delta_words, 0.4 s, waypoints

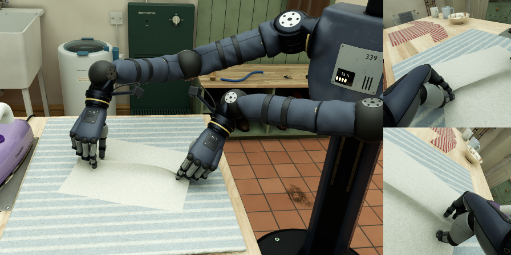R -215 581 866, 0 100 0, -21 0 -98, 23, tips 15 14 124, 15 61 126, 6 44 74, -10 40 66, -21 39 60. L 2 582 823, -48 87 9, 21 2 98, 0, tips 17 -37 125, 16 -52 126, 7 -44 68, -10 -42 60, -21 -40 55. Camera 597, 2 48 88, 100 -5 0

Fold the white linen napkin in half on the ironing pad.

R right 0 close 4t500500500i502490500m500500501r500500501l500500499 L right 0t499491497i501507498m500500499r500500499l500500500
